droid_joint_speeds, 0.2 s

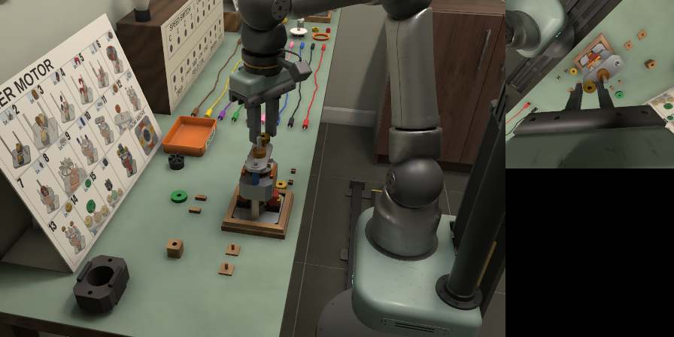R joints -109 -23 -58 101 -19 92 -92, 341 164 159, -1 1 -100, 57 82 0, 28. Torso joints 249. Camera 210 873 597, 17 -80 -58, -98 -20 0

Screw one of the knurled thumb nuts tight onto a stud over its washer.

[-0.68, -0.46, -0.10, 0.00, -0.45, 0.26, -1.61, 0.75, 0.002]
